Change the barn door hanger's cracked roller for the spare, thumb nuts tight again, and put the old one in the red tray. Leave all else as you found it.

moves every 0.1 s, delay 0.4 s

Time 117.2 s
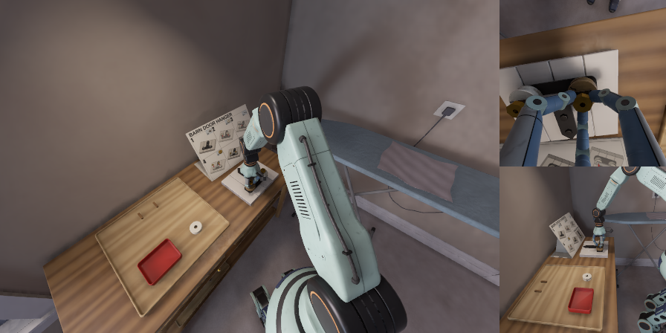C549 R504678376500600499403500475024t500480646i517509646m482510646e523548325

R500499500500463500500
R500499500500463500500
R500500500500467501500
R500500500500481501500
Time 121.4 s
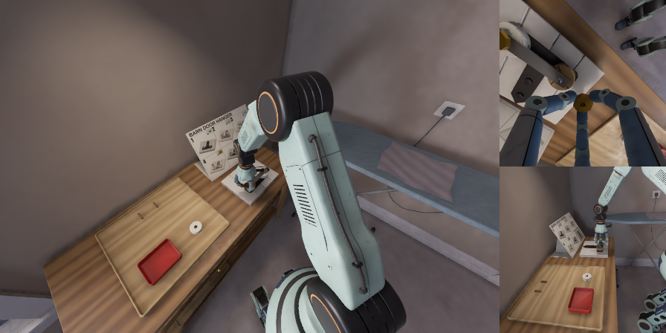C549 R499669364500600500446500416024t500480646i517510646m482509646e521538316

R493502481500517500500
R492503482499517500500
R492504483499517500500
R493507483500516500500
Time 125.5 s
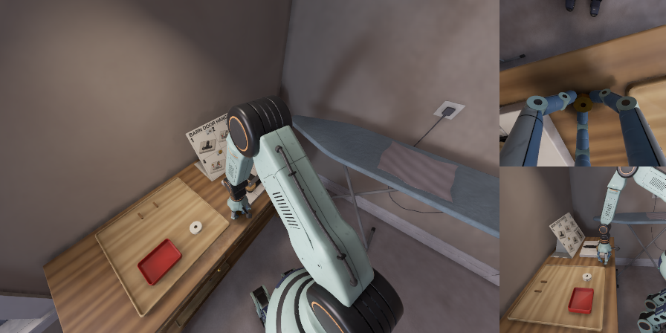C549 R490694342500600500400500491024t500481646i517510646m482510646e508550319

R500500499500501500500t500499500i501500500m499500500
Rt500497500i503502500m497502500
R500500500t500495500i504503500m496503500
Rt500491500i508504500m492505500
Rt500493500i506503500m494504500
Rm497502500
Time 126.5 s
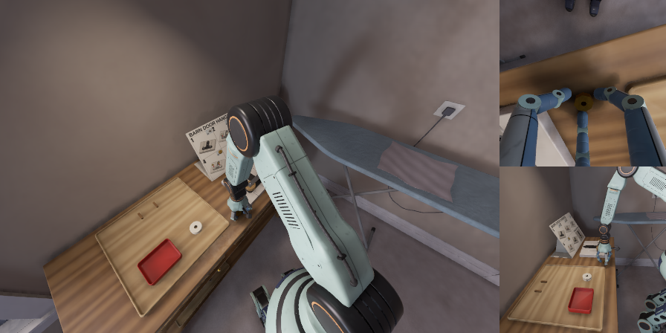C549 R490694342500600500400500492042t500471646i525514647m475514646e508550318

R500489500
R500485500
R500484500
R500483500
R500481500500502500500
R500480500500506500500
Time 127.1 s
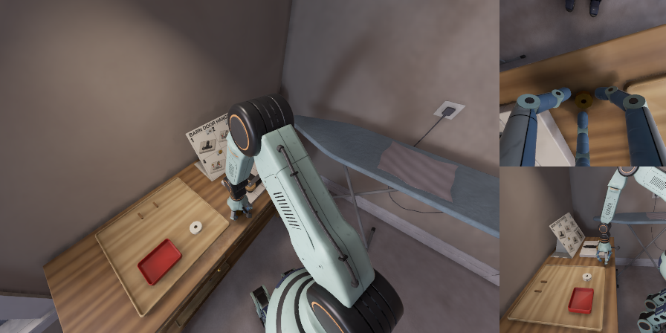C549 R490692342500600500400500492043t500471646i526515647m474515646e508548317

R500479500500508500500
R500478501500509500500
R501477502500510500500
R503477505500511500500
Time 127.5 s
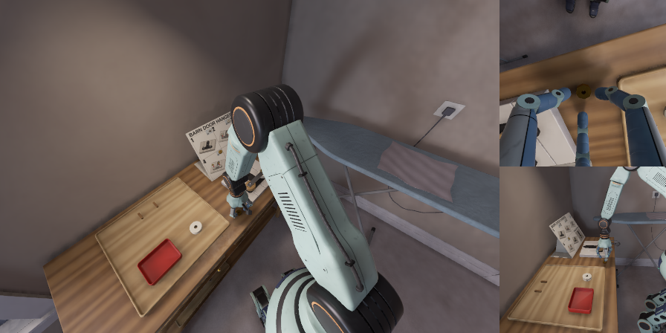C549 R490684342500600500400500493043t500471646i526515647m474515646e511542314

R505478508500511500500
R508482513499511500500
R510485518499511499500
R512491522500512499500
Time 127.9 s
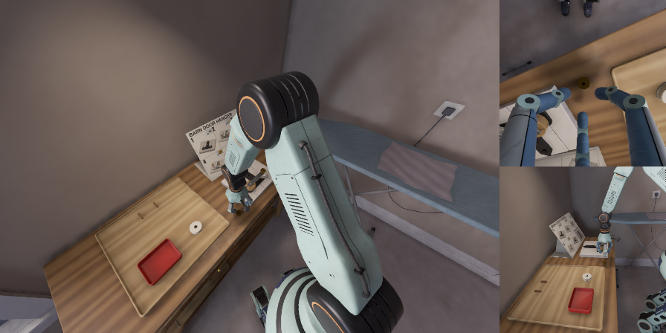C549 R490675343500600500400500507043t500471646i526515647m474515646e514536309

R513496524500512500500
R514499524500512500500
R514500525500512500500
R514500525501512500500
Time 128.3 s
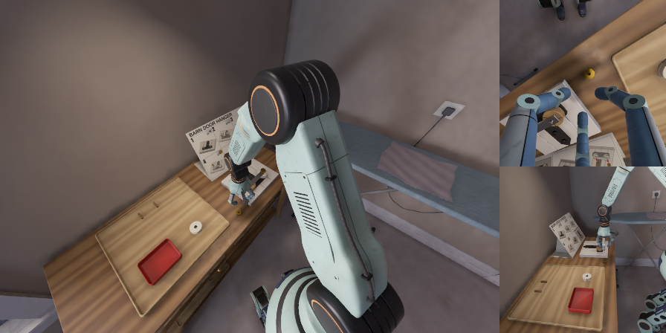C549 R493667348500600500403500523043t500471646i526515647m474515646e519532307

R514500525501512500500
R514500524500512500500
R514500524500513500500
R514501524500512499500
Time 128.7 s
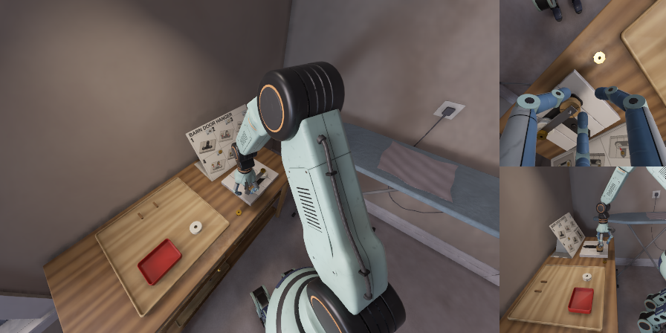C549 R499666358500600499409500541043t500471646i526515647m474515646e522534311

R514501524501512499500
R514500523501512500500
R514499523500511500500
R513499523500511500500
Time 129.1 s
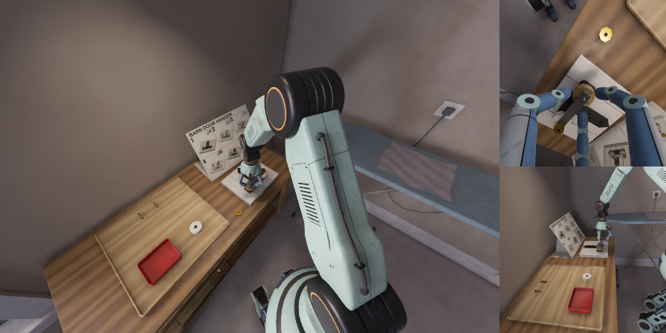C549 R505665369500600500418500557043t500471646i526515647m474515646e525537316

R512501522500511500500
R512501521501511500500
R512501521501510500500
R512501520500510500500
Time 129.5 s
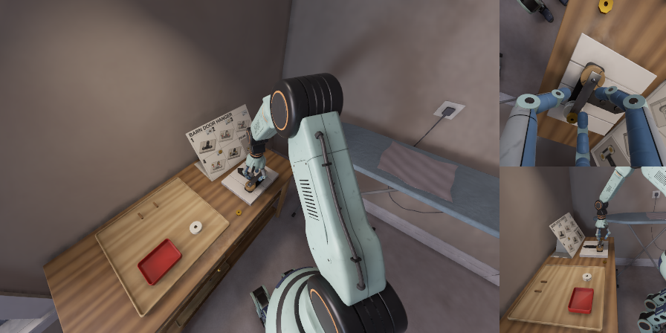C549 R511665379500600500429500571043t500471646i526515647m474515646e528541321

R511503519500509500500
R509505517500506500500
R508508514500503500500
R506511509501502500500
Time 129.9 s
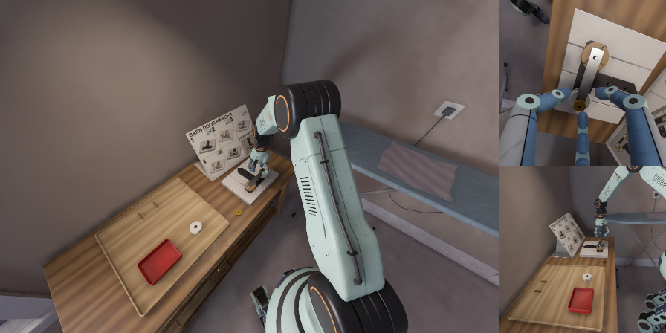C549 R516666389500600500441500581043t500471646i526515647m474515646e531545325

R503514505
R501514502
R500513500
R500507500
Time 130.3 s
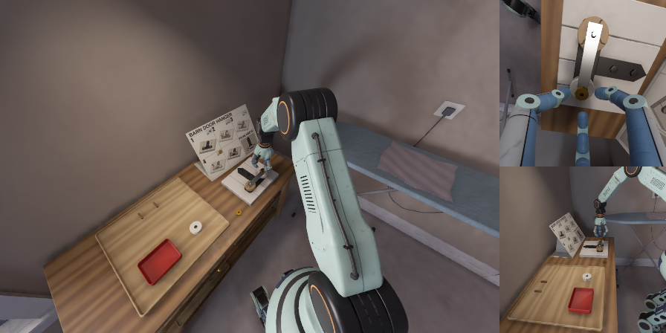C549 R520668396500600499450501586043t500471646i526515647m474515646e533551330

hold
hold
hold
R500502500
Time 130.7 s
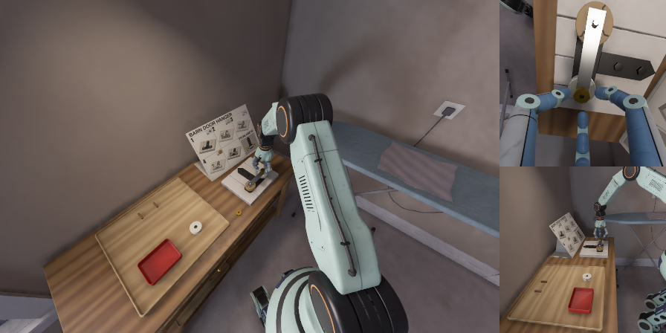C549 R521674397500600500450500587043t500471646i526515647m474515646e533555332

R501504500
R501506499
R501506499
R501505500
R500504501
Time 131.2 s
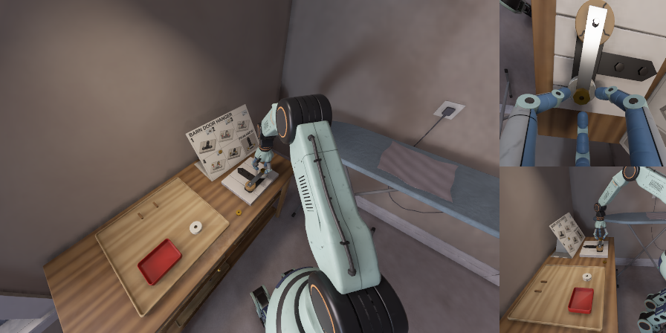C549 R521674398500600500450500587043t500471646i526515647m474515646e533555332

R500504501
R500504500
hold
hold
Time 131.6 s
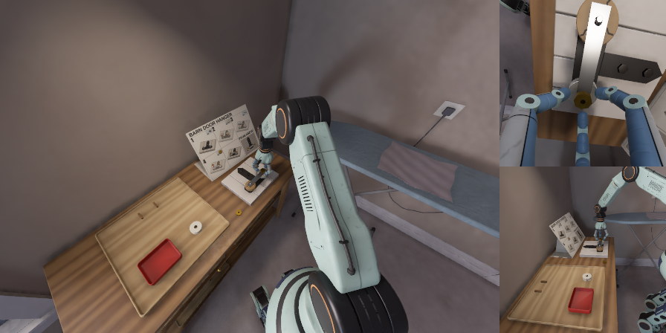C549 R522677397500600500450500587043t500471646i526515647m474515646e533557333

hold
Rt500504500i496497500m504498500
hold
Rt500504500i496498500m504498500
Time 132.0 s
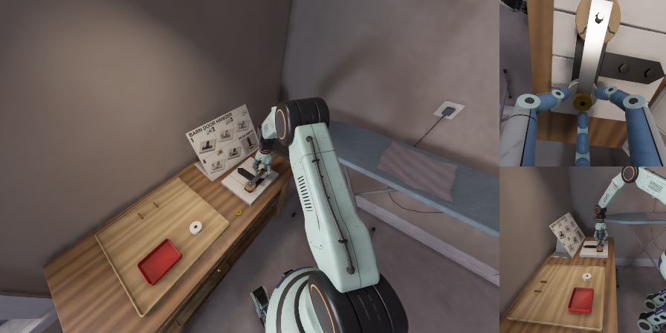C549 R522678397500600500450500587043t500471646i526515647m474515646e533558334

Rt500504500i496498500m504498500
Rt500504500i496498500m504498500
Rt500504500i496498500m504498500
Rt500504500i496498500m504498500
Rt500504500i498499500m504497500
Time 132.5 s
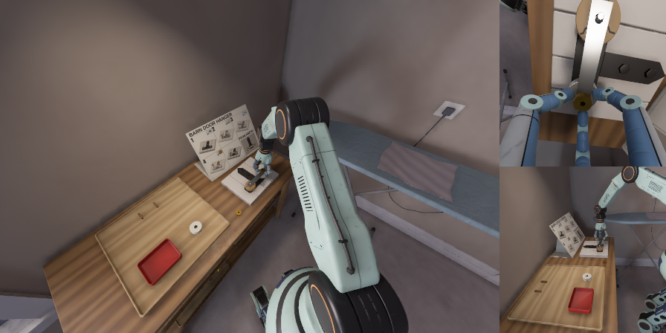C549 R522678397500600500450500587035t500475646i522512647m478513646e533558334

Rt500501500m501499500
Rt500504498i494496497m506497497
Rt500508496i489493494m510494494
Rt500507497i489494495m509494495
Ri490494495
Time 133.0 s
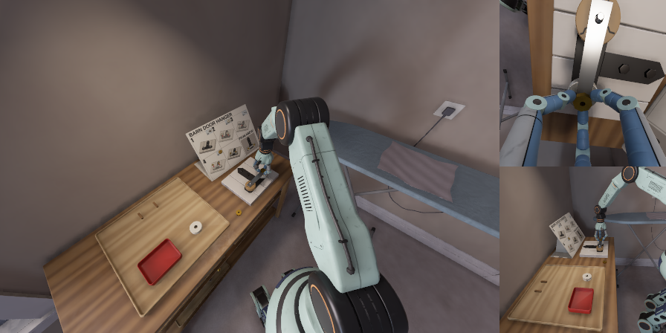C549 R522678397500600500450500587025t500480646i518511647m483510647e533557334

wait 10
R500500500499496499500
R500500500499490499500
R500500500500486500500
R500500500500485500500t500508497i490492495m511496495
R501500500500484500500t500509496i490490494m513496494
R500500500500484500500t500510495i489488493m514495493
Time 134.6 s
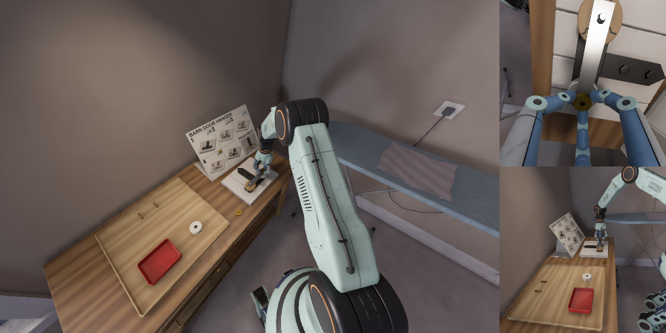C549 R522678397501600499447501585024t500480646i517511646m483509646e533558334

R500500500500484500500i491486494
R500500499500484500500m513495494
R500499499500484500500i493486494
R500499500500485500500
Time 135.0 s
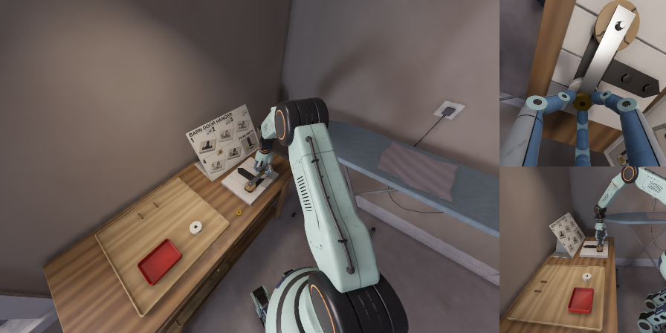C549 R522678397500600500429500571024t500480646i515514646m483509646e533558334

R500499500500485500500
R500499499500484500500
R500499500500484500500m510493495
R499499500500484500500
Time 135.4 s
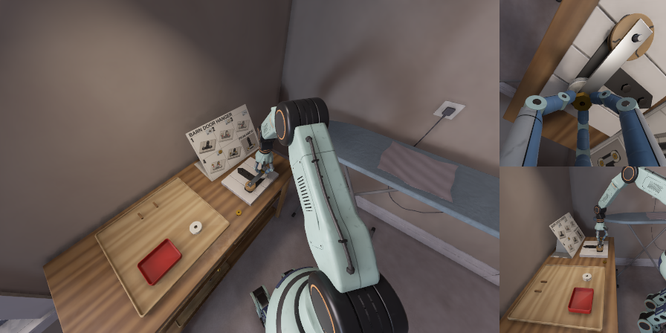C549 R521678397500600500415500552023t500480646i515511646m484510645e533558334

R500499500500485500500
R500499500500485500500
R500500500500485500500
R500500500500485500500
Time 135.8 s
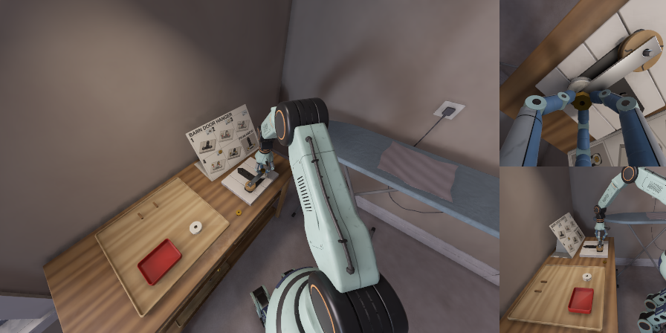C549 R521678398500600500405500531023t500479646i516511646m485510645e533558334

R500499500500488500500
R500499500500494500500i492487494m509493495
hold
hold
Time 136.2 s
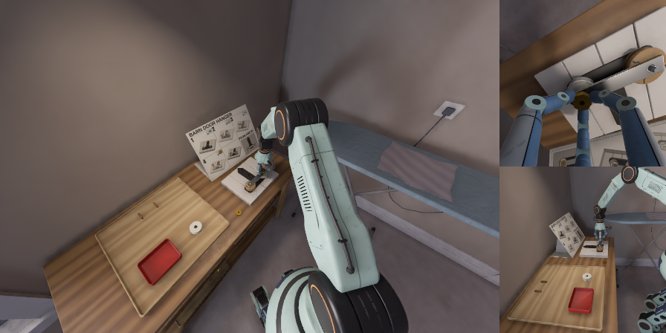C549 R521678398500600500400500508023t500479646i516510646m485510645e533558334

R500500500500492500500
R500500500500477500500
R500499500500467500500
R500499500500464500500
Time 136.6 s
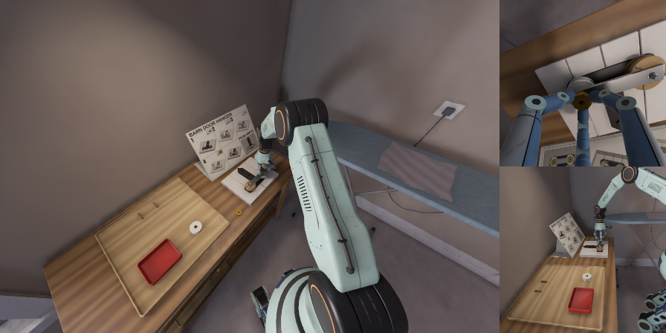C549 R521678398500600500400500500023t500479646i516510646m485509645e532558334

R500500500500464500500m508493495
R499499500500464500500
R499499500500464501500
R500500500500464501500t500512495m507492496
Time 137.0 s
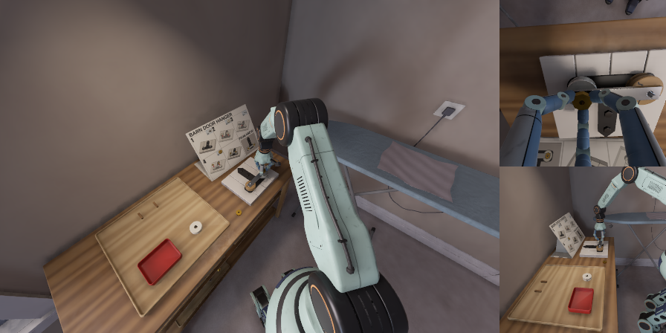C549 R521678398501600499406500465023t500479646i517510646m485509645e532558334

R500499500500464500500
R499499501500472500500
R499500501500486500500
hold
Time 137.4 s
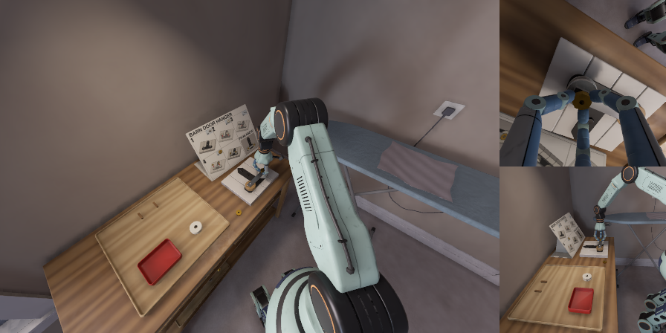C549 R521678397500600499438500422023t500479646i517509646m486509645e532558334

hold
R500500500500500500500
Rm506492496
hold
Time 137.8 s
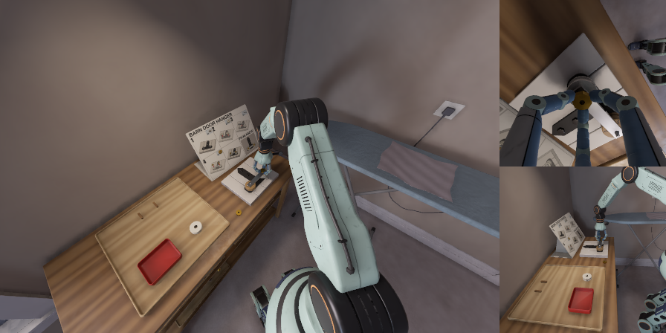C549 R521678397501600499466500406023t500479646i517509646m485509646e532558334

R499499500
hold
R500498500
R500500500
hold
Ri491489494m505492496
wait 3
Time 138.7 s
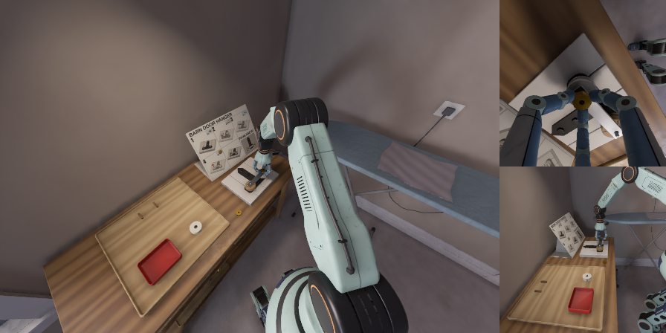C549 R521678397501600499466500406023t500478646i517509646m485509646e532558333

hold
hold
hold
Ri487493494m511494494
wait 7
R500500500t500506498i494496497m505496497
Rt500501500i499500500m501500500
Rt500498500i502501500m498501500
Rt500496500i504502500m496502500
hold
Ri502501500
Ri502501500m496502500
Rm496501501
Ri502500500
hold
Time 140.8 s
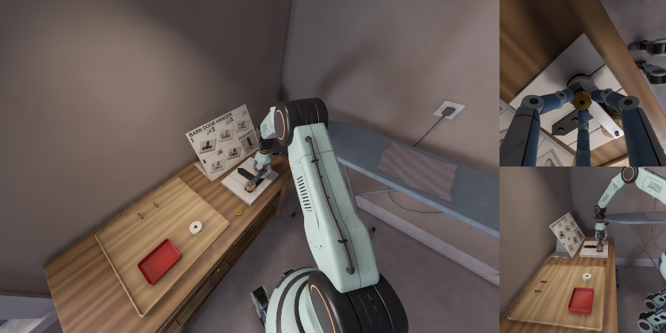C549 R521678397501600499466500406030t500475647i520512646m483511646e532558334

hold
R500500500500507500500
R500500500500519500500
R501500500500528500500
R501500501500531500500
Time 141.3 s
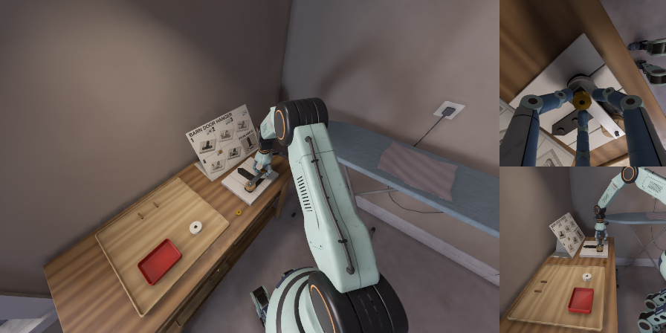C549 R521678397501600499466500406035t500474647i522513646m478513647e532558334

R501500501500531500500
R501500500500531500500
R501500500500531499500
R500500500500531499500
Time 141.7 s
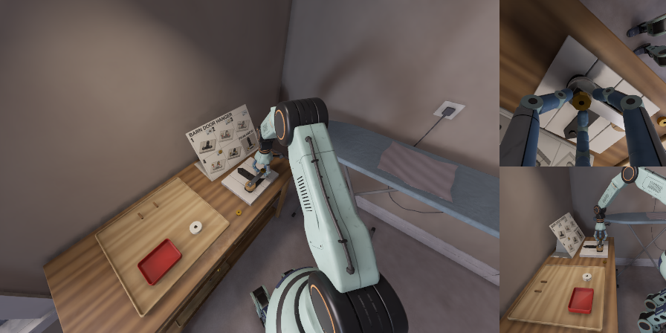C549 R521678397500600499440500420035t500474647i522513646m478513647e532558334

R500500500500531500500
R500500500500530500500
R500500500500530500500
R500500500500531500500
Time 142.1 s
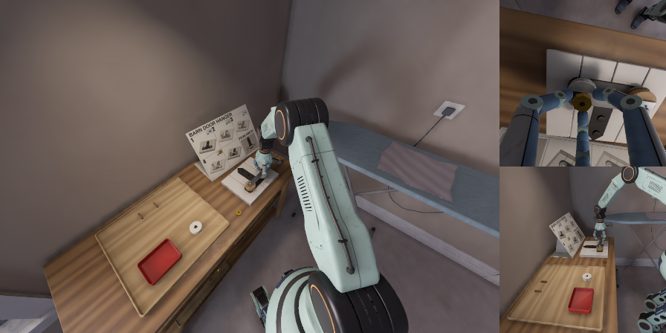C549 R521678397501600499410500456035t500474647i522513646m478513647e532558334

R500500500500531500500
R500500500500530500500
R500500500500531500500
R500500500500531500500
